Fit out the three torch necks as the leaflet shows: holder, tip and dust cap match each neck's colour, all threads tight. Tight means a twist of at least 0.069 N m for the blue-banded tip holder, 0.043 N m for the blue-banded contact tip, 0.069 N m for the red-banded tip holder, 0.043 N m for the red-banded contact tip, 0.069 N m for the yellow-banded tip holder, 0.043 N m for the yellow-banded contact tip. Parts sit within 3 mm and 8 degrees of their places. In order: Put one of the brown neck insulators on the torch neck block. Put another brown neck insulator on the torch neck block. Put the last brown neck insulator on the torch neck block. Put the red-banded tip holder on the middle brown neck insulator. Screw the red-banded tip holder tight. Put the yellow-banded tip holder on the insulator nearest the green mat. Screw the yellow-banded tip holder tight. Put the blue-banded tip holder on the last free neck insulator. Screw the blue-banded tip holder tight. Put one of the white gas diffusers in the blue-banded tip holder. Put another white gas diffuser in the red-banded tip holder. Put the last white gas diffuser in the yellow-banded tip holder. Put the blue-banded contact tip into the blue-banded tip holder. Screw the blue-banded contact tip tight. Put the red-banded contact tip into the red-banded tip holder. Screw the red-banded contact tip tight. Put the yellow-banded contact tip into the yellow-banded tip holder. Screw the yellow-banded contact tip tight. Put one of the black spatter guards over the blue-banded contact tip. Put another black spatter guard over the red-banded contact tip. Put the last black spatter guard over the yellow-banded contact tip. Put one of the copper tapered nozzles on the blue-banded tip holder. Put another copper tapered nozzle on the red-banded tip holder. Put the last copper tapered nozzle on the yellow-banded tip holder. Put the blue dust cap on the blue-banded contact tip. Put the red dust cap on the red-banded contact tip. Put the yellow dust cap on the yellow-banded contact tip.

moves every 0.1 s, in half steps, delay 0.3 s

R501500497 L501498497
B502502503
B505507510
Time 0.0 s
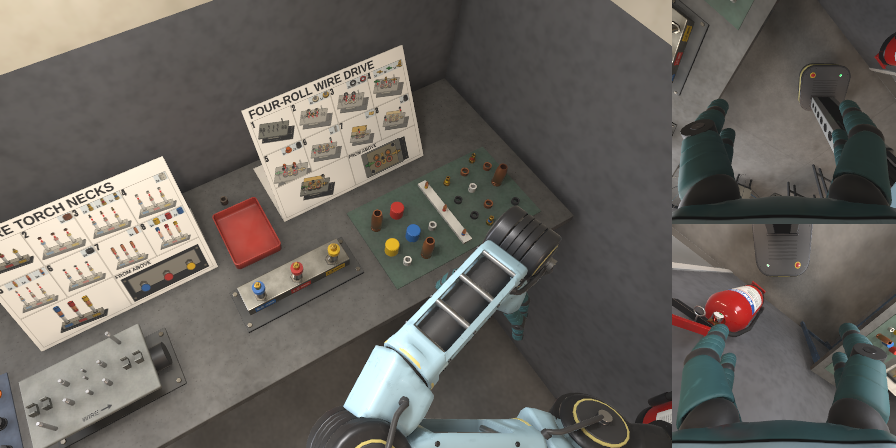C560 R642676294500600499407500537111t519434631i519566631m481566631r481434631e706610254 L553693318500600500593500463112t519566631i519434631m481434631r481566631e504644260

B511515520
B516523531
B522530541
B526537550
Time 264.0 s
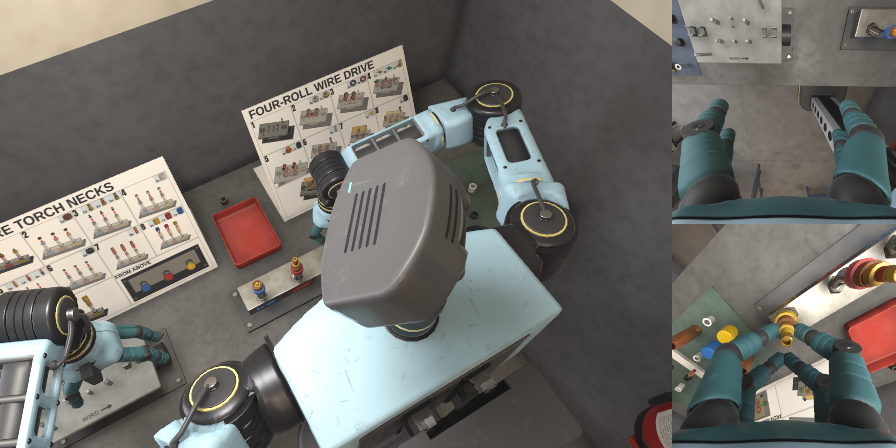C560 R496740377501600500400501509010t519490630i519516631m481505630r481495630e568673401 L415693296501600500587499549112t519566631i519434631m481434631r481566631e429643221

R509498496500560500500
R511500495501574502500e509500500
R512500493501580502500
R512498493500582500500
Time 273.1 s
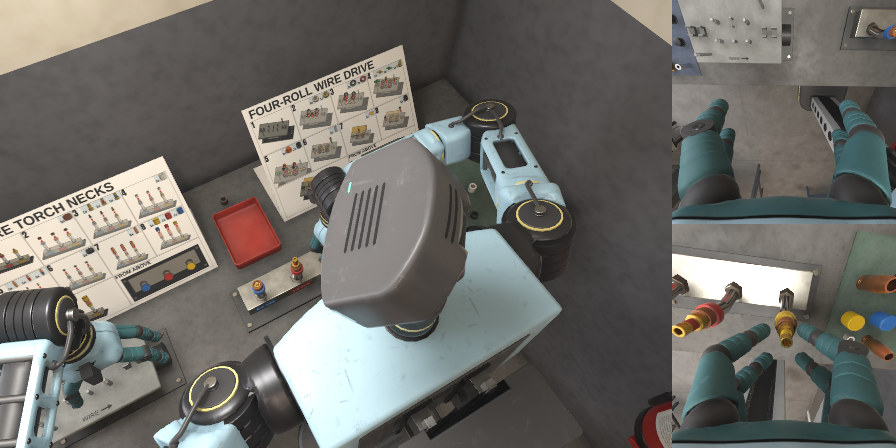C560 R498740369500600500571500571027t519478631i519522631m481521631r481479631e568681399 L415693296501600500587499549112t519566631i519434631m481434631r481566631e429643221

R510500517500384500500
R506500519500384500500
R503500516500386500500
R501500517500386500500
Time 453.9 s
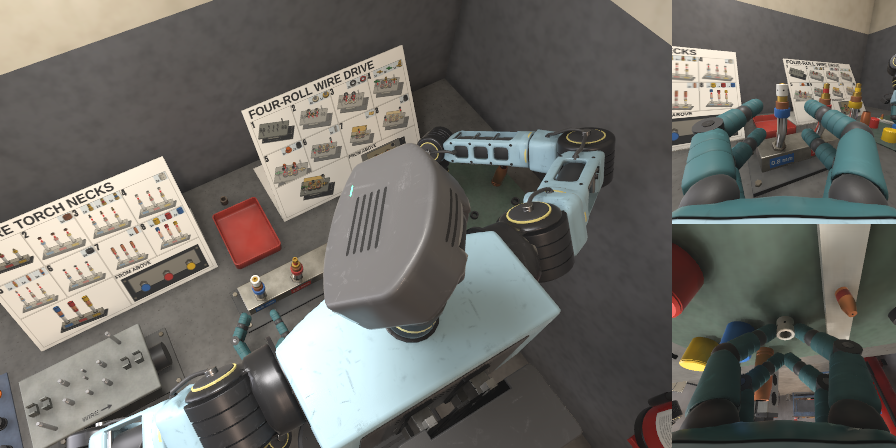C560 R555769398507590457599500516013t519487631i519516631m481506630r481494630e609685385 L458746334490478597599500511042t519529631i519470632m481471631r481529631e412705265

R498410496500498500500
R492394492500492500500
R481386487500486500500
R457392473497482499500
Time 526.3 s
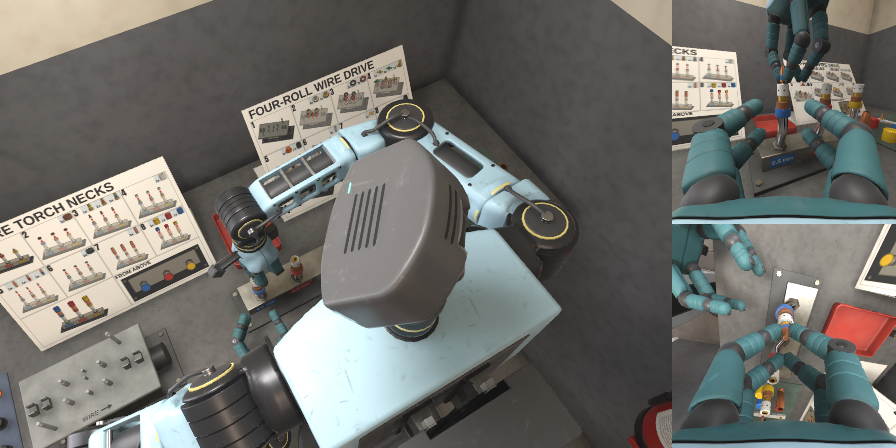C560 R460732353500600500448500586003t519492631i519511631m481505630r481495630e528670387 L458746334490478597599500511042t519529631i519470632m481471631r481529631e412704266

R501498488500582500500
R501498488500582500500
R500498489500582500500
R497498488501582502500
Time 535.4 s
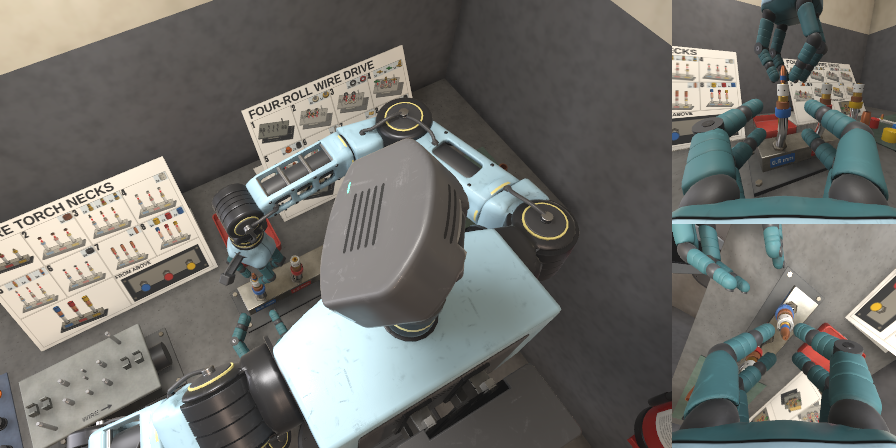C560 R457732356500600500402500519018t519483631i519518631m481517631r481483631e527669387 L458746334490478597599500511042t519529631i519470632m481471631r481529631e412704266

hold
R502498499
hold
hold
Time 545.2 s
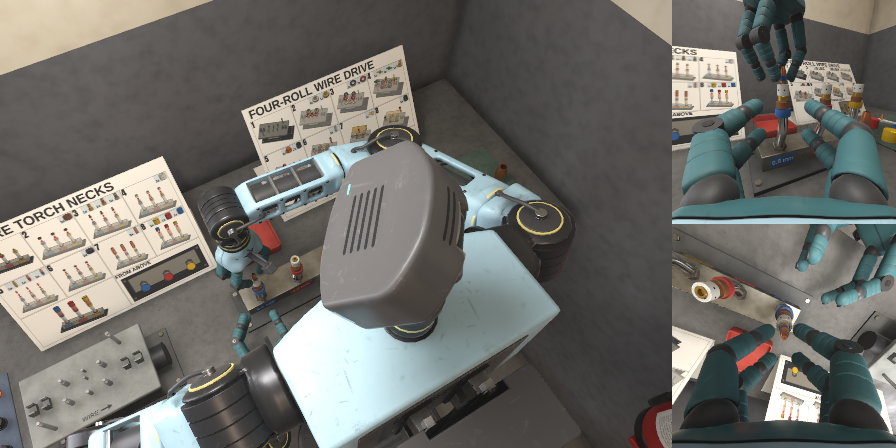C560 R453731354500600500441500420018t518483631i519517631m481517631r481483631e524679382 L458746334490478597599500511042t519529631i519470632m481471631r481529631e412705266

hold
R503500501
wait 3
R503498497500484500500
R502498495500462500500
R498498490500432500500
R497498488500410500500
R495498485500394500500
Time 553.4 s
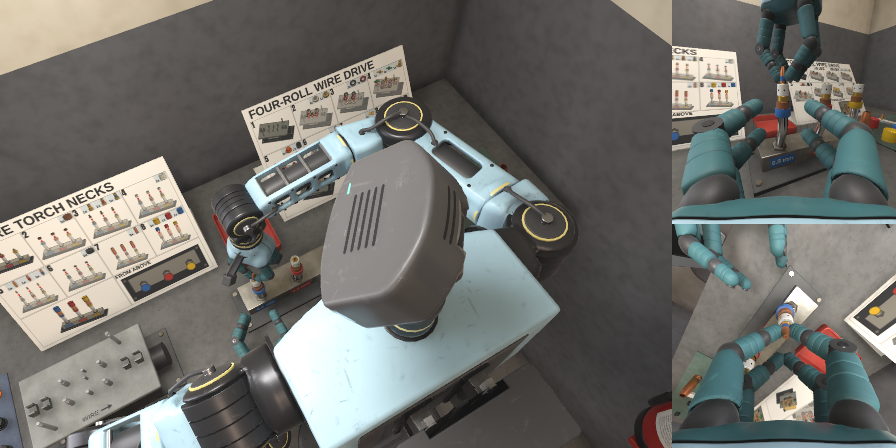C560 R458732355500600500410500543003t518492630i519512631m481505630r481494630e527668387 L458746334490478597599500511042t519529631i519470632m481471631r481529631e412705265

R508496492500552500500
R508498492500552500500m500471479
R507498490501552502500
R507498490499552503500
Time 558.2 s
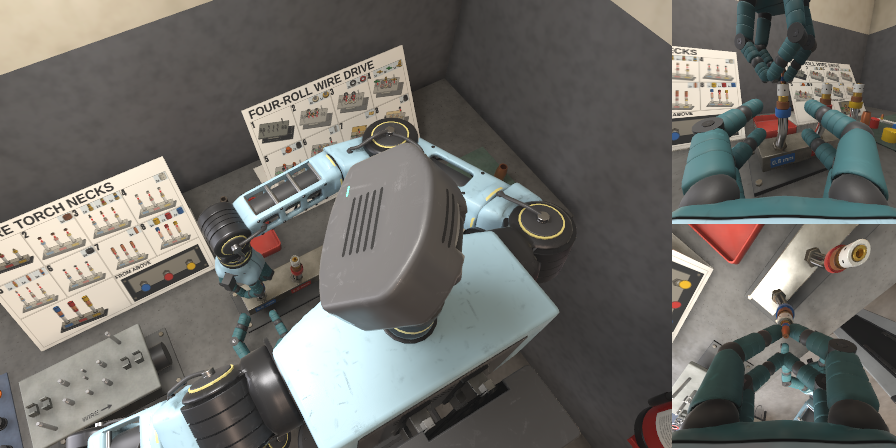C560 R453732347500600501593500463002t518493630i519511631m481504630r481495630e522675381 L458746334490478597599500511042t519529631i519470632m481471631r481529631e412705265

R498496510500552500500i498468479
R498496510500552500500i498468479
R498496510500550500500i498468479
R500498509502550499500i498468479
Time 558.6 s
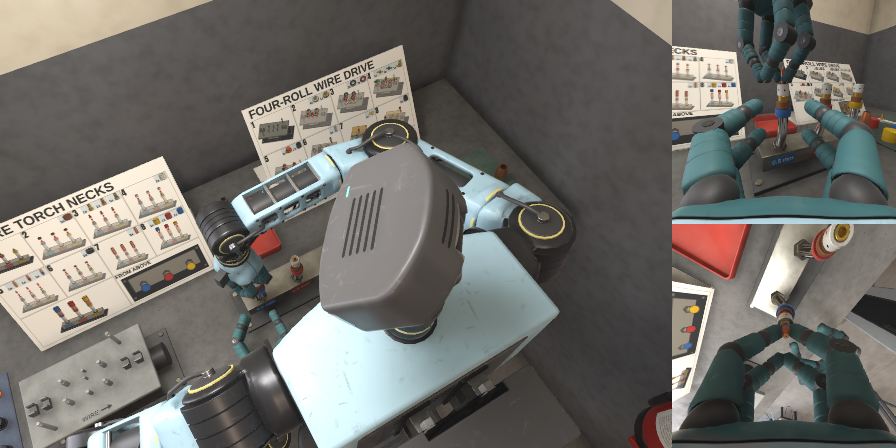C560 R452732347500600500581501441002t518493630i519511631m481504630r481495630e522675381 L458746334490478597599500511042t519529631i519470632m481471631r481529631e412705265

R500496509502550499500i498468479
R500498511502552499500i498468479
R500498511500552500500i498468479
R503498512500552500500i498468479
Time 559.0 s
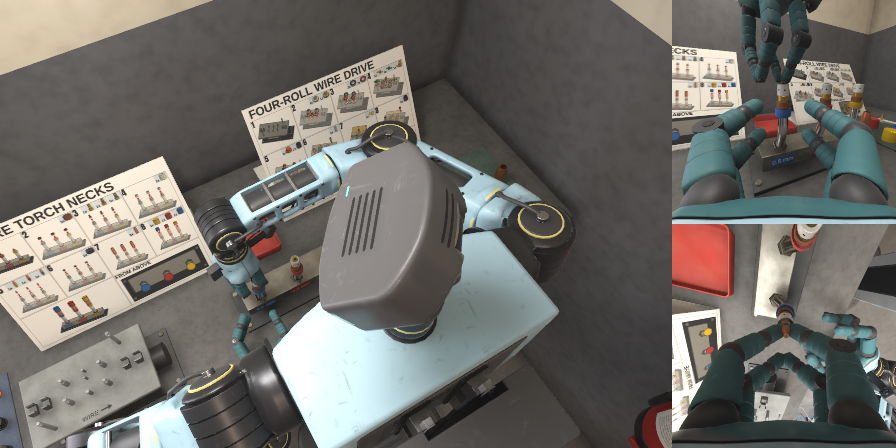C560 R452732348500600500561500421002t518493630i519511631m481504630r481495630e521675381 L458746334490478597599500511042t519529631i519470632m481471631r481529631e412705265

R503496512500550500500i498468479
R503496512502550499500i498468479
R505496511502552499500i498468479
R505498511502552499500i498468479
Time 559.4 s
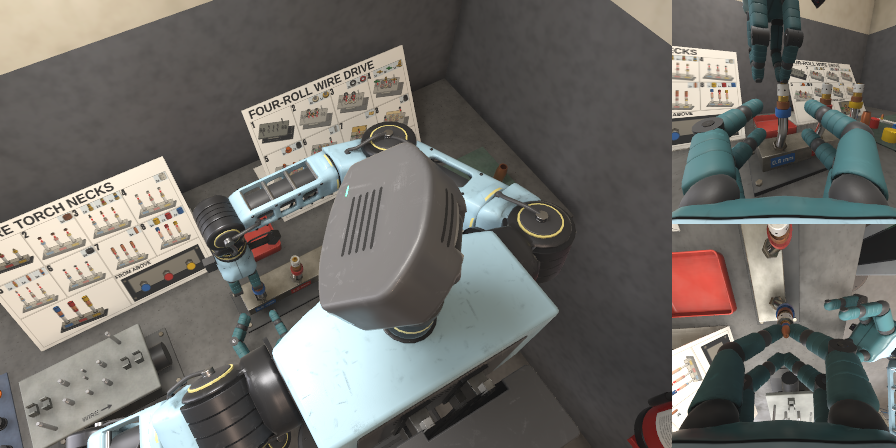C560 R451732350500600500536500407002t518493630i519511631m481504630r481495630e522676381 L458746334490478597599500511042t519529631i519470632m481471631r481529631e412705265

R505498511500552500500i498468479
R505498511500552500500i498468479
R507498510500552500500i498468479
R507498510500550500500i498468479
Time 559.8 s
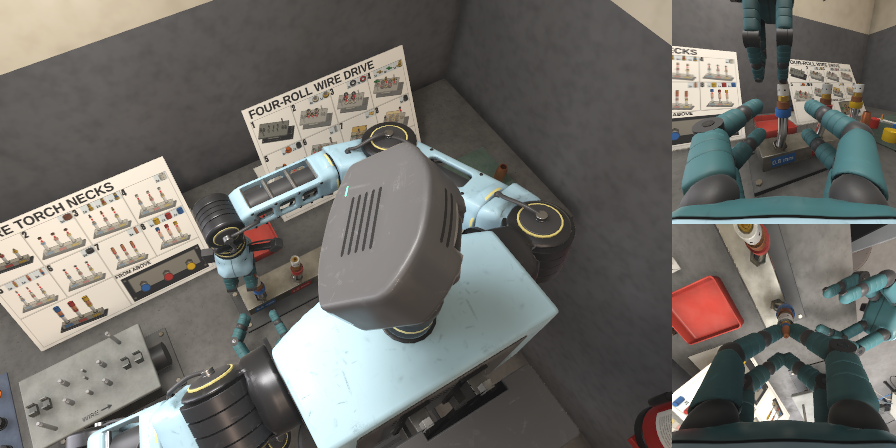C560 R451732351500600500505500400002t518493630i519512631m481504630r481495630e522676381 L458746334490478597599500511042t519529631i519470632m481471631r481529631e412705265

R507498510500550500500i498468479
R508498509502550499500i498468479e504510500
R510498509502552499500i498468479
R510498509502552499500i498468479
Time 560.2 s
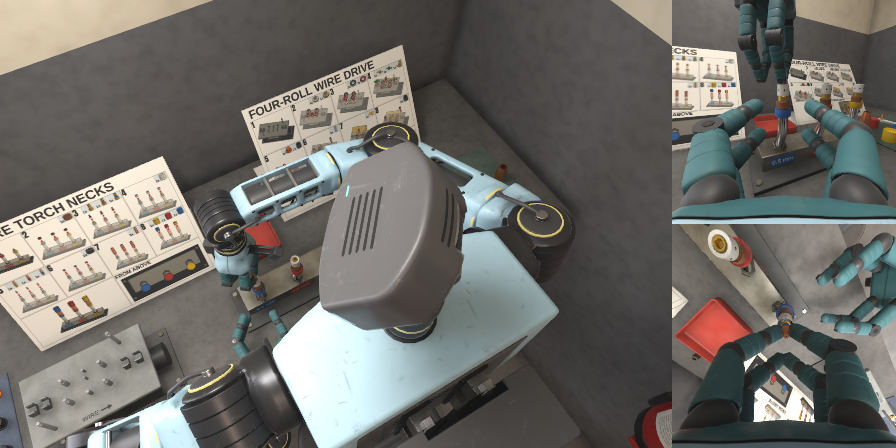C560 R451732353500600500480500402002t518493630i519511631m481504630r481495630e523677381 L458746334490478597599500511042t519529631i519470632m481471631r481529631e412705265

R510498509500550500500t502519489i498468479
R510498507500536500500i498468479
R508498503i498468479
Ri498468479
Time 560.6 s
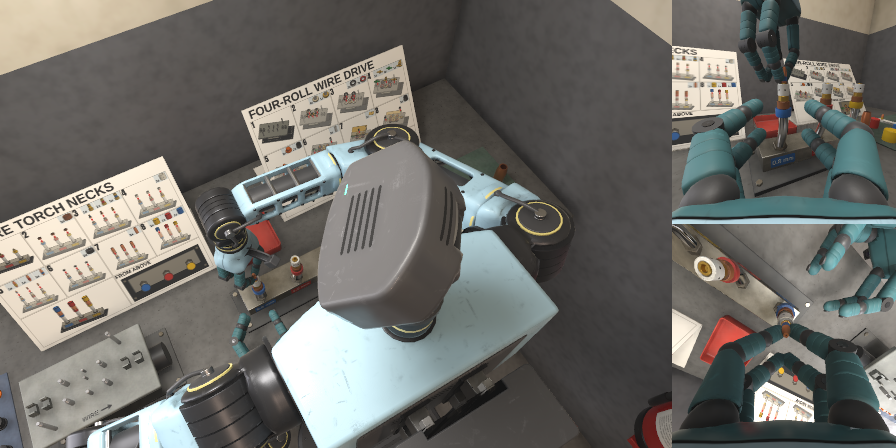C560 R452732354500600500453501412001t517493630i519511631m481504630r481495630e523678382 L458746334490478597599500511042t519529631i519470632m481471631r481529631e412705266

R505498498500498500500t501518490i498468479
R507498497i498469480
Ri498469480
Ri498469480
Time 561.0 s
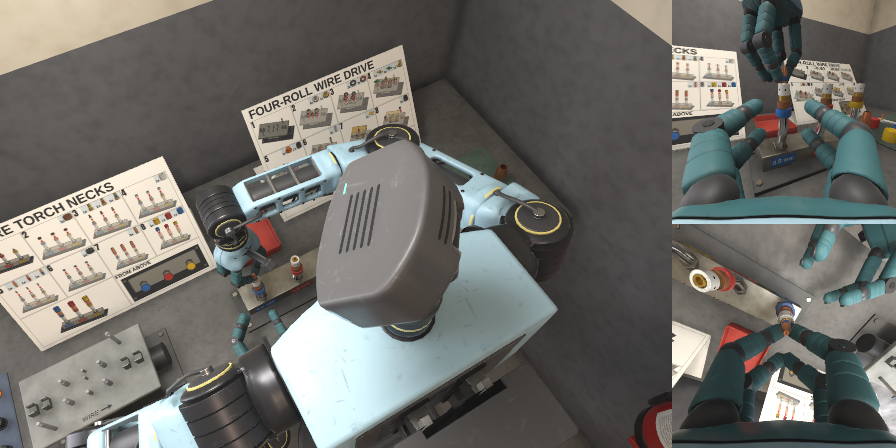C560 R451732355500600500445500416000t519494629i519511630m481504630r481495630e524679382 L458746334490478597599500511042t519529631i519470632m481471631r481529631e412705266

Ri498469480
Ri498469480
R504498498500500500500i498469480
Ri498469480
Ri498469480
Ri498470480
R504498498500500500500i498470480
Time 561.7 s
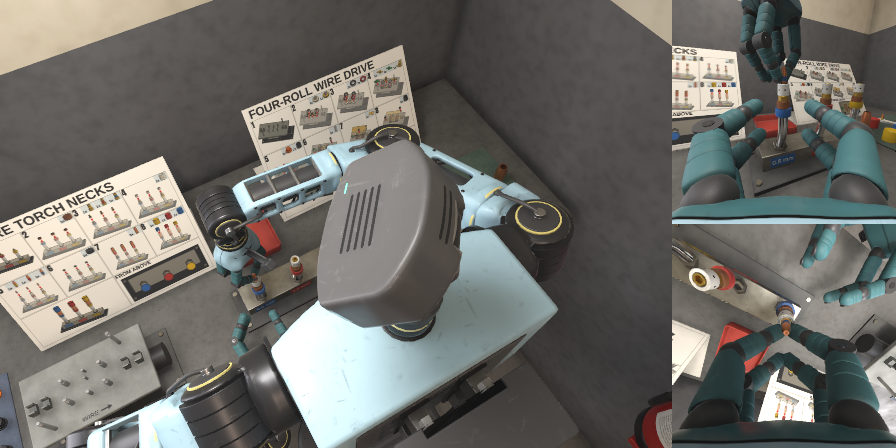C560 R451732355500600500446500416000t519494629i519510630m481504630r481495630e523679382 L458746334490478597599500511042t519529631i519470632m481471631r481529631e412705266

Ri498470480
Ri498470481
Ri498471481
Ri498471481
Rt500510495i499483491m500482490r500518490
Rt500498501i500502501m500498499r500502499
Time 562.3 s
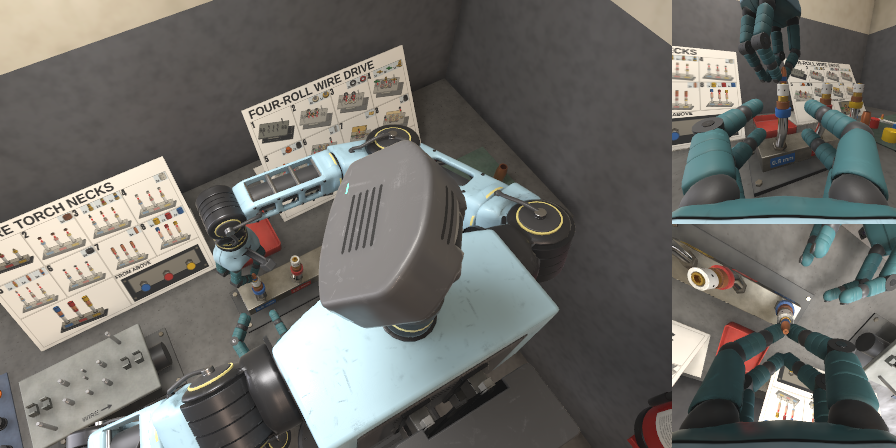C560 R451732355499600501445500417000t519497628i519507629m481504630r481495630e523679382 L458746334490478597599500511042t519529631i519470632m481471631r481529631e412705266

Rt500487502i500513502m500512500r500489500
Rt500486502i500515502m500512500r500489500
Rt500485502i500515502m500510501r500490501
Rt500494501i500506501m500506501
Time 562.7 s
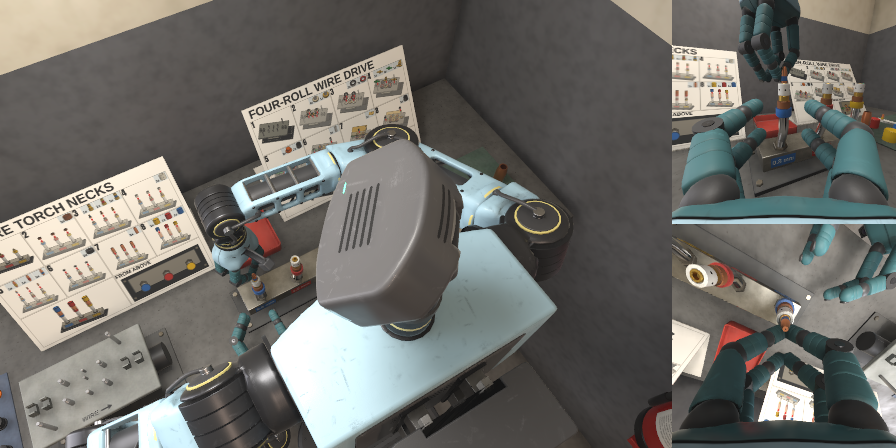C560 R451732355500600500445500416005t518491630i519512630m481509630r481490630e523679382 L458746334490478597599500511042t519529631i519470632m481471631r481529631e412705265

Ri500499501
Rt500501500i500497500
Ri500497500
Rt500501500
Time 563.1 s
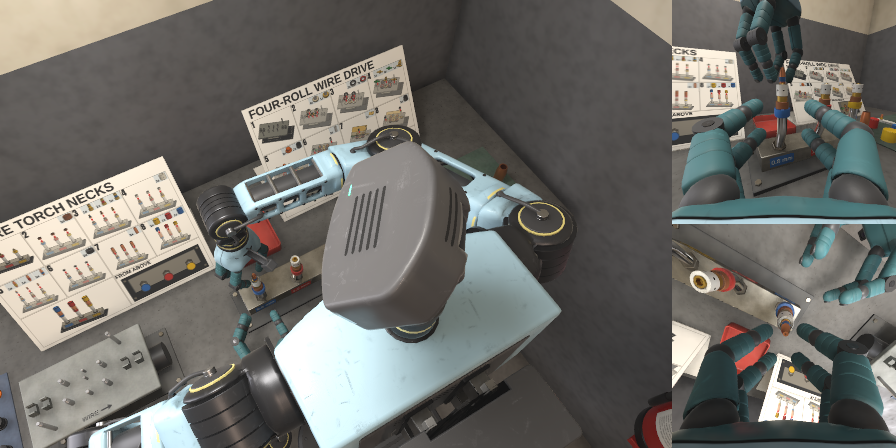C560 R451732355500600500445500416023t518481631i519521631m481517631r481483631e523679381 L458746334490478597599500511042t519529631i519470632m481471631r481529631e412705266

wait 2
R505498496500478500500
R505496491500456500500
R502496486500428500500
R501496482502408499500
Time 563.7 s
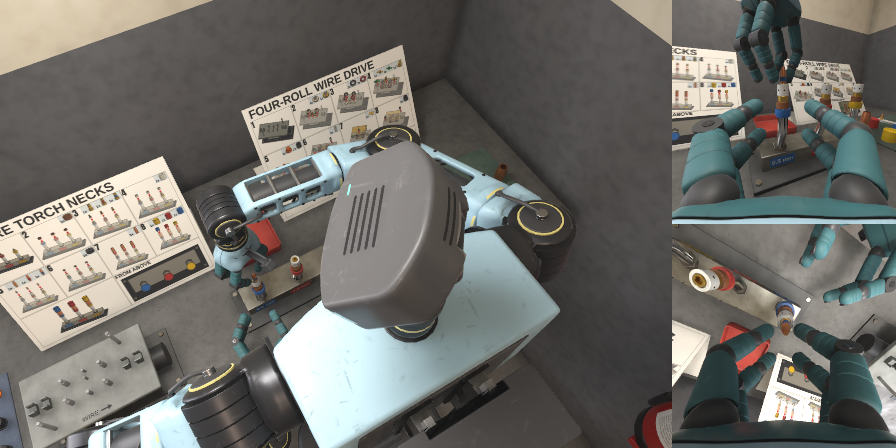C560 R451732355500600500447500415019t518482631i519518631m481517631r481483631e523679382 L458746334490478597599500511042t519529631i519470632m481471631r481529631e412705265

R500498480502392499500
R502498479500386500500
R505498481500384500500
R507498482500388500500
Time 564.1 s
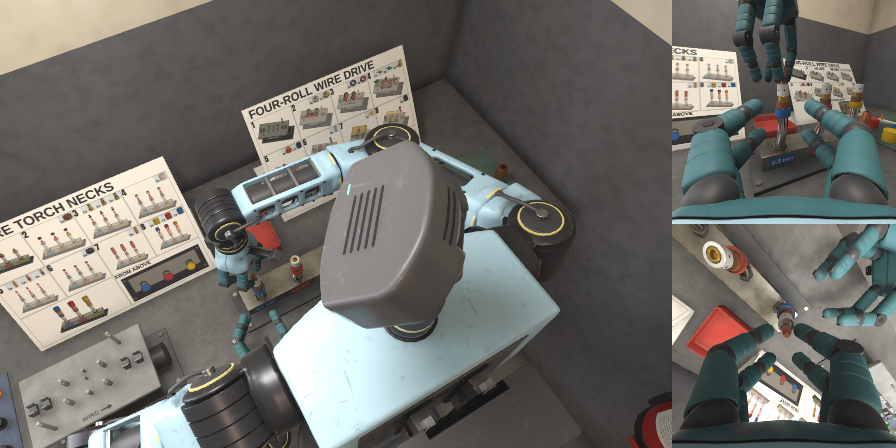C560 R451732352500600501490501401019t518482631i519518631m481517631r481483631e522677381 L458746334490478597599500511042t519529631i519470632m481471631r481529631e412705266

R508498483500402500500
R507498486500422500500
R507500490500450500500
R505500496
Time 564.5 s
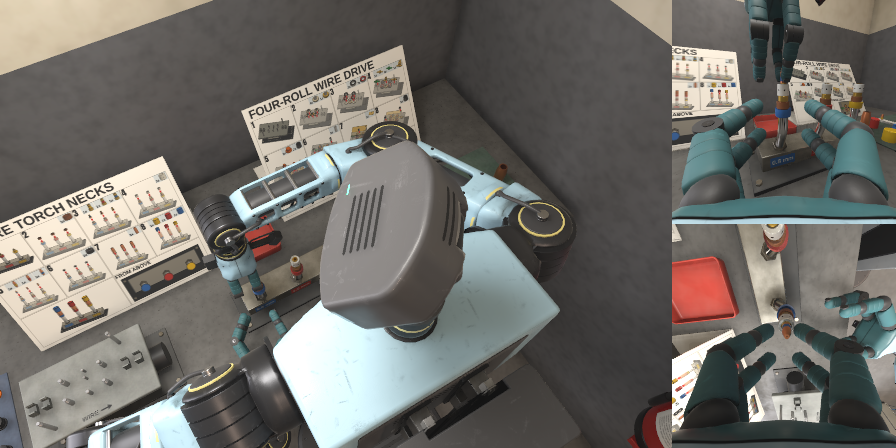C560 R452731349500600501555501416019t518482631i519518631m481517631r481483631e522675381 L458746334490478597599500511042t519529631i519470632m481471631r481529631e412705266

hold
hold
hold
R504500500
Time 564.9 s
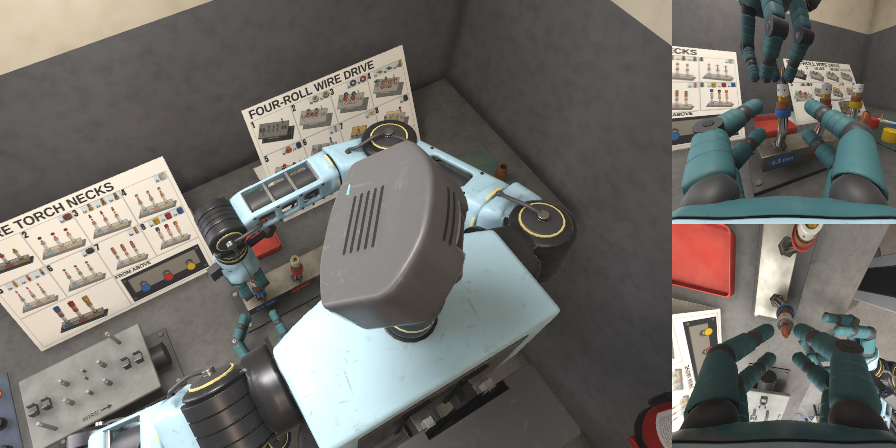C560 R452732348500600501568501426019t518482631i519518631m481517631r481483631e521675381 L458746334490478597599500511042t519529631i519470632m481471631r481529631e412705266

hold
hold
R504500500
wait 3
Rt500505500i500495500m500495500r500505500
hold
Rt500505500i500495500m500495500r500506500
Rt500505500i500495500m500495500r500506500
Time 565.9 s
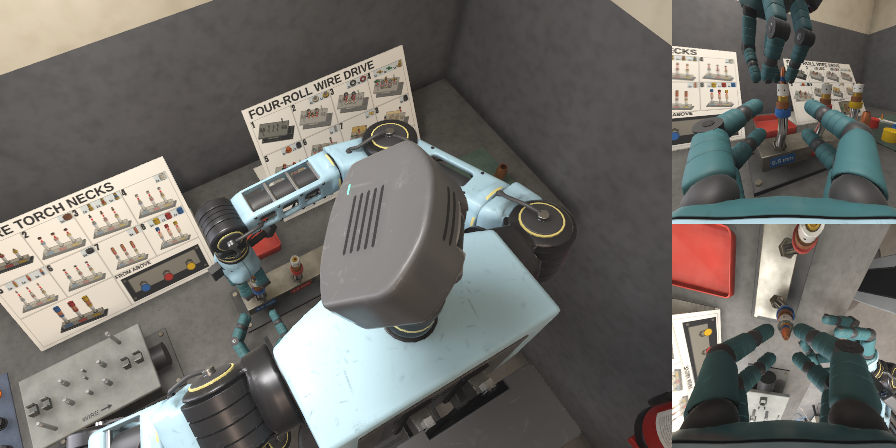C560 R452732349500600501567501426017t518483631i519517631m481517631r481483631e522675381 L458746334490478597599500511042t519529631i519470632m481471631r481529631e412705266

Rt500505500i500499500m500495500r500506500
Rt500505500m500495500r500506500
Rt501500500m500495500r500506500
Rt500501500i500498499r500502500
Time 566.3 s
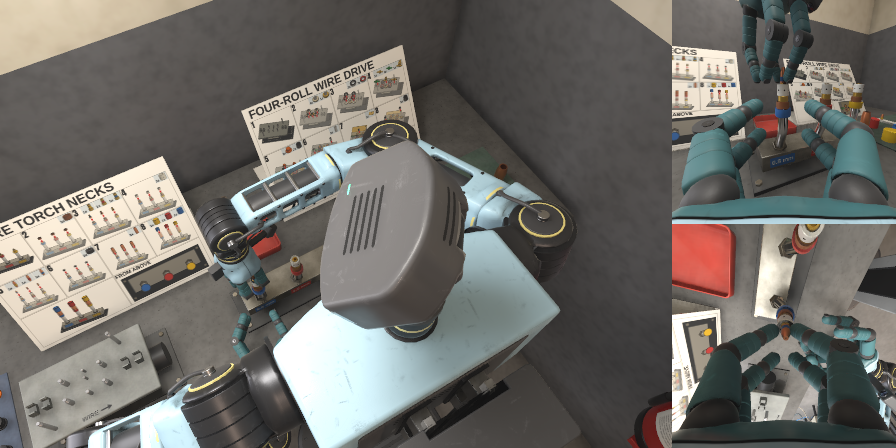C560 R452732348500600501567501426008t518489631i519513632m481511631r481489631e522675381 L458746334490478597599500511042t519529631i519470632m481471631r481529631e412705266

Rt500510495i500482492m500485492r500515492
Rt500521489i500468482m500472481r500528481
Rt500527483i500460472m500464471r500536470
hold
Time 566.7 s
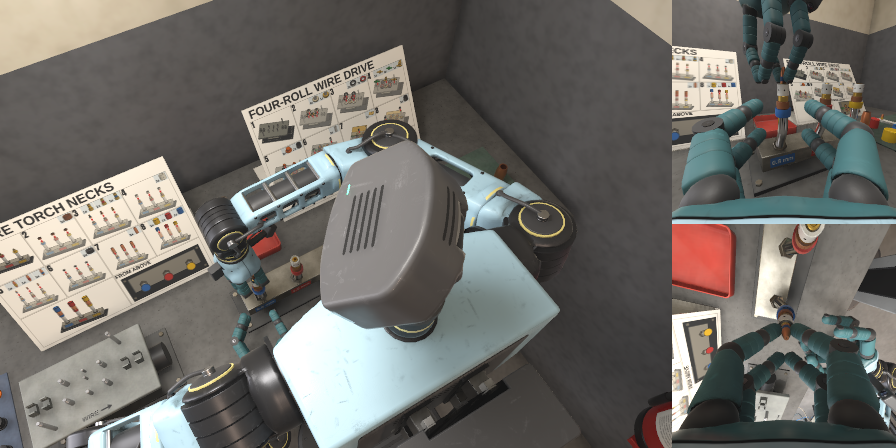C560 R452732349500600501567501426002t519493630i519512631m481505630r481495630e522675381 L458746334490478597599500511042t519529631i519470632m481471631r481529631e412705266

hold
Rt500523486i500464476m500468476r500532475
Rt500518490i500471483m500475483r500525483
Rt500512494i500480490m500483490r500517490
Rt500512495m500484491
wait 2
R502498499500506500500
R501498502500518500500
R501498502500528500500
R499500503500534500500
